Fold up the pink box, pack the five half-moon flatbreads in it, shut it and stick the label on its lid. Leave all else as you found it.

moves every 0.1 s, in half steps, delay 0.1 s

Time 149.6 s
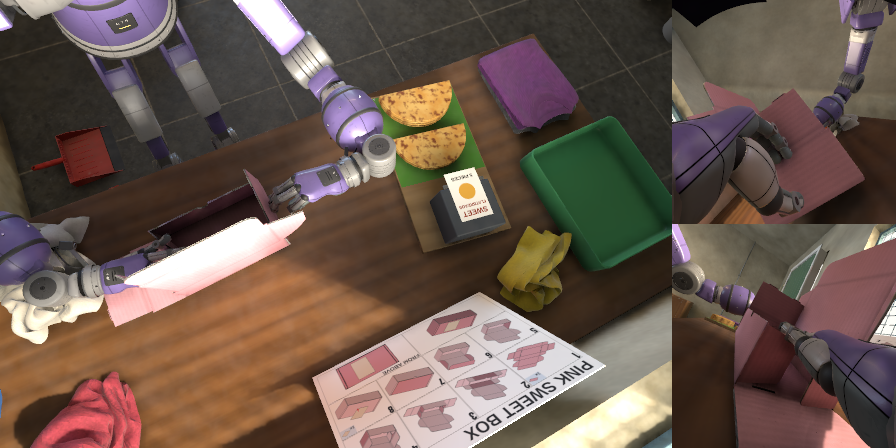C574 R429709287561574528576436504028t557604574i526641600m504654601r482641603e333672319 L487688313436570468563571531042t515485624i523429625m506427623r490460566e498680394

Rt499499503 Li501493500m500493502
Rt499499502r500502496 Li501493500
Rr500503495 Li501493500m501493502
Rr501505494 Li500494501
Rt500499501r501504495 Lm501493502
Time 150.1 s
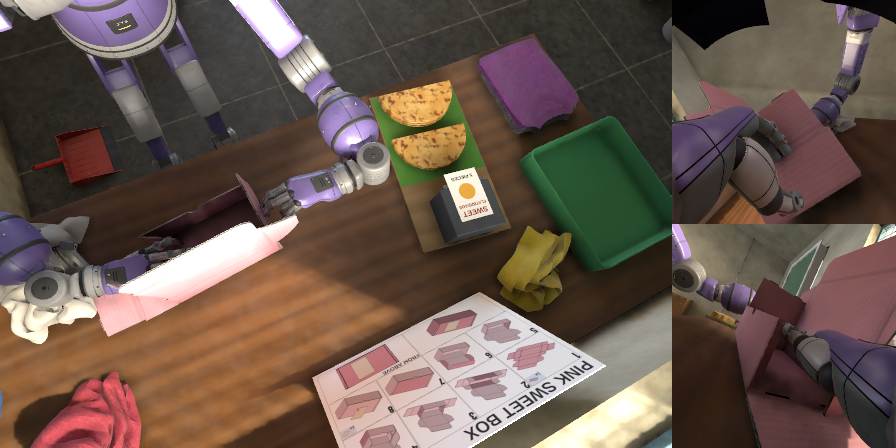C574 R429711286560575528577437504029t554603576i526641600m504654602r481641600e332672319 L485689312436570469563571531046t515484624i524423625m506424624r490460566e498679394

Rt502499500r501505495
Rt503499500r500504495 Lm500493502
Rr500504495 Li500495500
Rt504499499r501499502 L500502503501496498500
Rt503500499 L510494516501490498500
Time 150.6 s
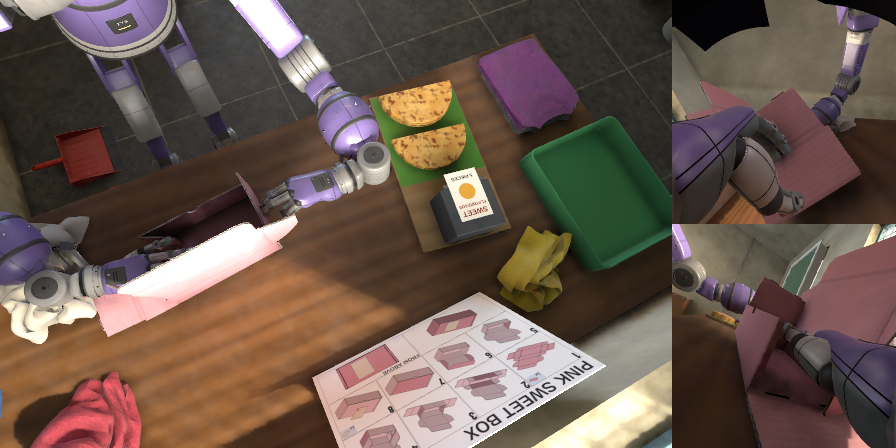C574 R429711286560575527577437504029t555603575i526641600m504654602r482648592e332672319 L486689312436570468563571531047t515484624i524422625m506422625r490460566e498680395

Rr501497505 L513478519500490500500
Rt502499500r500498503 L508462509i500502500
Rt498500501r500500501 L498456499i500504500m501500500
Rr500498502 L490458494500500503500m500501500e499498492
Rt499500501r499499501 L485470490m500502500
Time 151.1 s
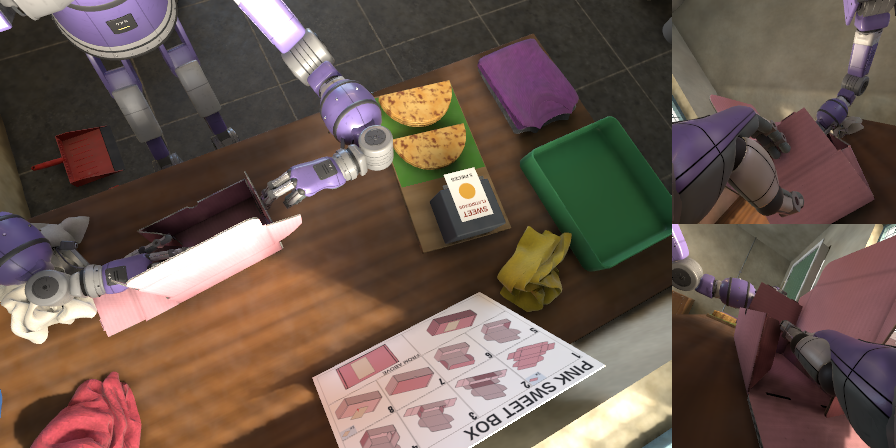C574 R429711287560575528578437504029t557603574i526641600m504654602r483645597e332672319 L487680315438570465561571535050t515485624i524421625m507418627r490460566e500680399

Rt499500501 L482488487501500498500m500502499
Rt498500502r499499501 L480502486504500493500
L476506485507500485500m500501499
L475510484511500481500
Rr500501499 L476512482514500478500i500499500
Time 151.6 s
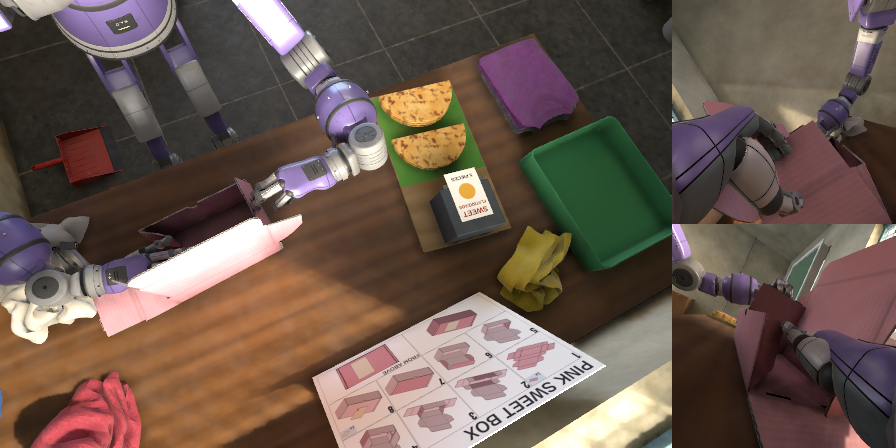C574 R429711287560576528578437504028t555604575i526641600m504654602r482643599e333672319 L481678311443576468566565537048t515485624i524423625m507421625r490460566e500679396

Rt500499501 L477516483514500478500t500502500i500497500m500499500
Rt501499500 L479522485511500478500i500496500m500498500
L482526487511500478500t500504500i500493500m500495500
L487532491513500479500i500493500m500495500
Rt501500500 L492526493509500487500i500493500m499495500
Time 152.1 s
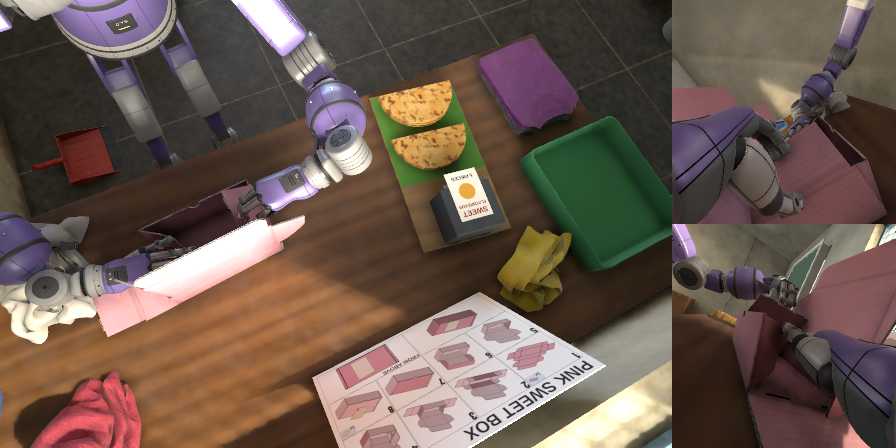C574 R429711287559576527578437505028t555604575i526641600m504654602r482644598e333672319 L476684308460589478577546544053t515487624i524419625m507420625r490460566e501676393

Rt502499500 L497514497504500493500i500497500
Li500501500m500497501
Rt499500500 Li500503500m500498501
Rt502499500
Rt503499500 Lm500499501
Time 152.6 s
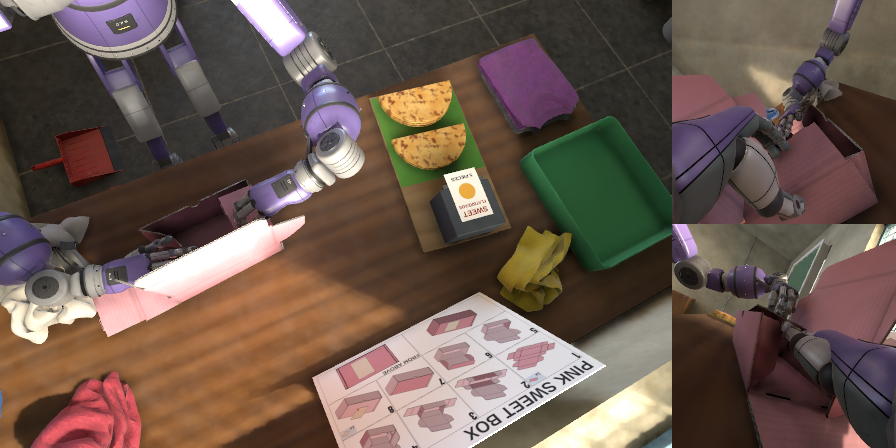C574 R429711287559576527578437505029t555604574i526641600m504654602r482644598e333672319 L476687308465591480580540545057t515489624i524417625m506417625r490460566e501676393

Rt503499500 L497510497504500495500m500498501
L488526495508500488500
L487534494511500481500t500498500i500501500m501500500
Rt500499501 L491534495514500475500t501493499i500504500m500504499r500500498
L498530496515500473500t501483498i499509499m500509498r500500497
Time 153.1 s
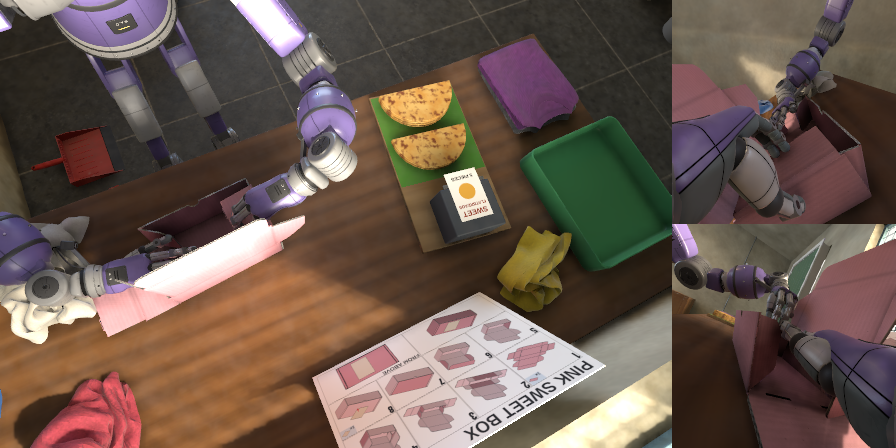C574 R429711287559576527578437505029t557603574i526641600m504654602r482644598e333672319 L474692308475596486583529547056t515488624i524418625m506416625r490460566e501675391

Rt499500501 L501534498516500475500t501481498i499509500m500510499r500500497
L503540497518500473500t500489499i499506500m500506500r500500497
Rr501501500 L500548494519500472500t500496500i500503501m500503501
Rt498500501 L504556493520498470500t500495500i499504501m499504501r500499498
Rt497500501 L511564493518498473500t500493499i499504501m499504501
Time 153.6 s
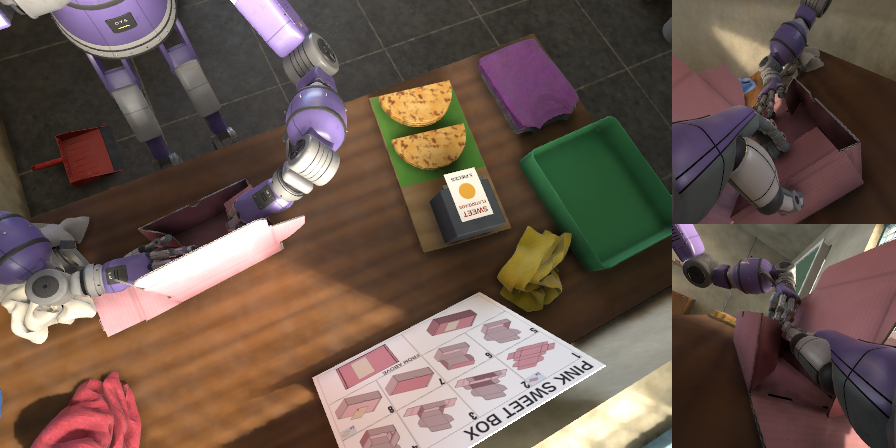C574 R429711287559576528578437504028t555604574i526641600m504654602r483645597e333672319 L474692307492600495587509549051t516485624i524419624m507418623r490460562e502670386

R502504494500500500500r499500500 L502506494500500503500t500488499i498507501m499507501
R504504493r499500500 L504506495t500487498
Rt497500502 Lt500486498i499507500m499508500
Rt501499501 Lt500485497i499507499m499508499
Rt501499501 Lt500484497i499508499
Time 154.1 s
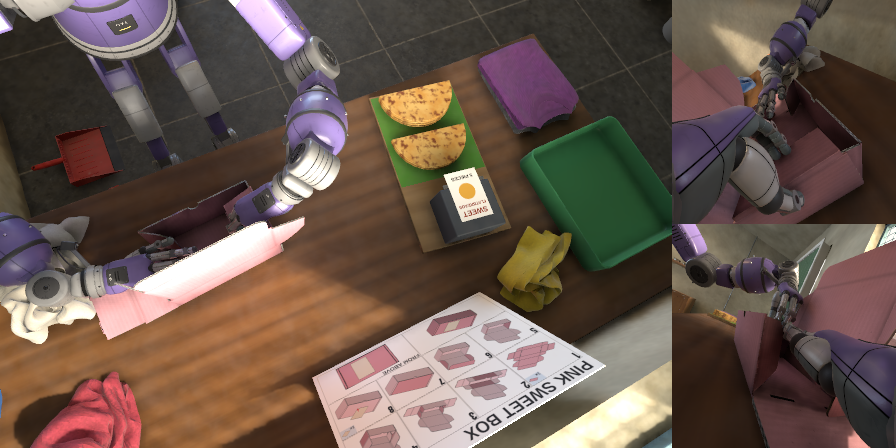C574 R429711287559576527578437505028t551604575i526641600m504654602r482645597e333672319 L474692306491599495587510549047t515483624i523422625m506420625r490459561e502671386

Rt501500501 Lt501482497i500509499m500509499r500500499
Rt502499500r500500499 L500508500t501481497
Rt500500501 Lt501480496i500509499m500510498
Rt499500500i500500499 Lt501479496i499510499
Lt501478496m500511498r500500499
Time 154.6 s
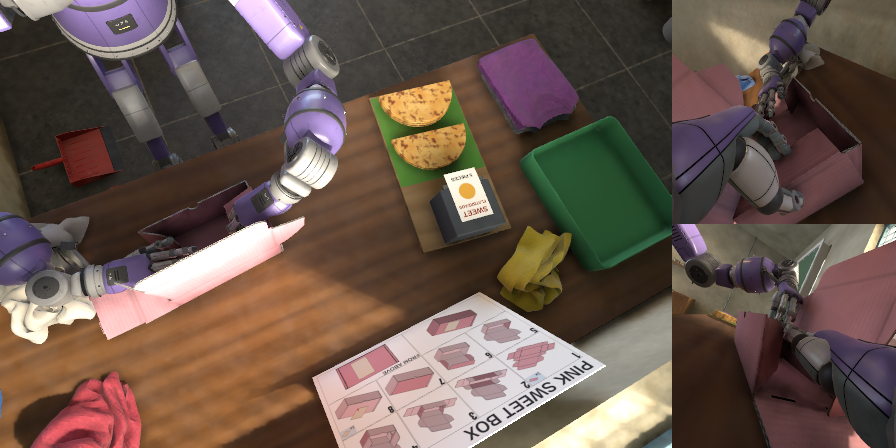C574 R429711287559576528578437505028t552604575i526641600m504654602r483643600e333672319 L474692306492600495587510549047t515483624i523423625m506421625r490459560e502670386

R500502500507500501500 Lt502477495i499511498
R497496503517500504500i501504495 Lt502475494i499512498m500511498
R498492506525498505500t502500500r499503495
R496490507527498505500t504500500r499503495 Lt502473494i499512498m499512498r500499499
R496490507529500506500t504499499r499503494
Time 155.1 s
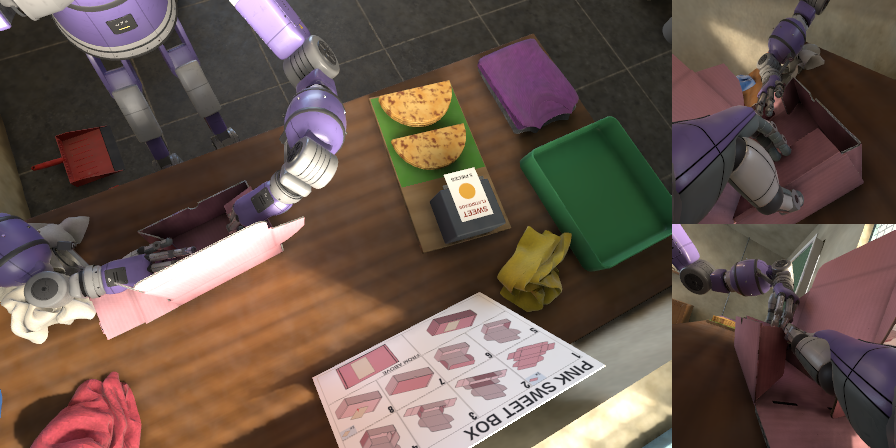C574 R429709289557573538579439497027t552605575i527640601m504654602r483643600e333671318 L474692306492600495587510549045t515483624i523424625m507422624r490459559e502670386

R495490506529500506500i500503496r499503494 Lt502471493i499513498
R493494502523498504500r500504493 Lt502470492i499513498m500513497r500500499
R487498491514496502500t500501500r500504492
R483502483509496502500t499501500r500505491 Lt503468491i499514497m500514497
R484502479507496501500r499504492
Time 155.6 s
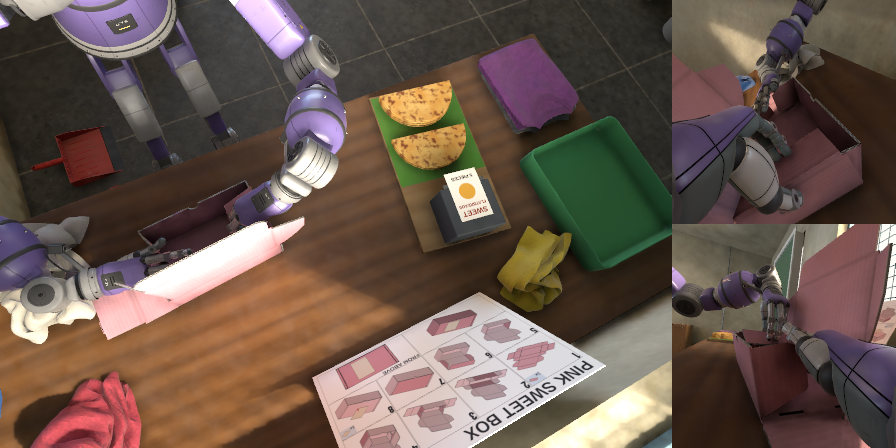C574 R426707289554567551582444488028t556604574i526641601m504654602r482647595e334670316 L474692307491600495587510549044t515482624i523424625m506423624r490458558e502670386

R484502479507498501500t501499500r499503493 Lt503466490i499515497m499514497
R483502480506498502500t500500501r499501497
R486502485504496501500r499499500 Lt503464489i499516497m499515496r500499499
R494502492503498500500r500499502 Lt503463488
Rr500498504
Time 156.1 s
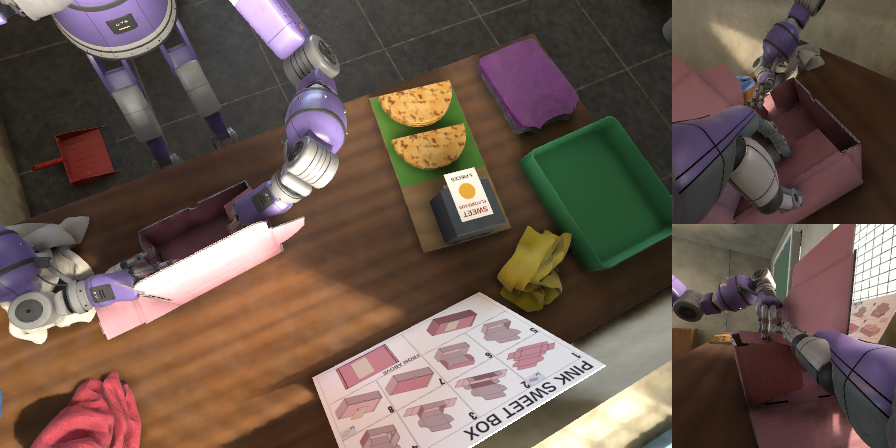C574 R422707285552565555583445488028t556604575i526641601m504654602r481649588e336669314 L474691307491599495587510549042t515482625i523426625m506425624r490457557e502670386

Rr500498504 Lt504461486i499517496m500515496r500500499
Rr500498504
Rr500498504
R500500500 Lt504459485i498521495m499518496
R499500502r501498503
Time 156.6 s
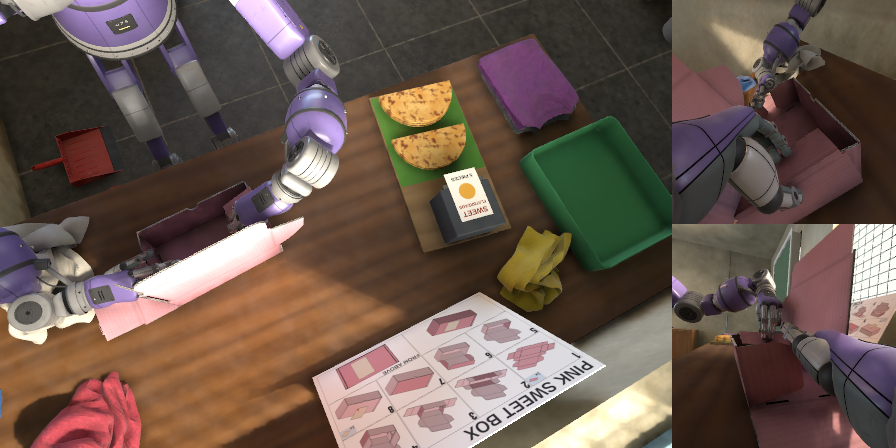C574 R422707285552565555583445488028t556604575i526641601m504654602r482647594e336669314 L474691306491599495587510549039t516480624i524426625m507426623r490457556e502671386

Rr501498504
R500502500r501499503
hold
Rr500500499
R500502500500498500500
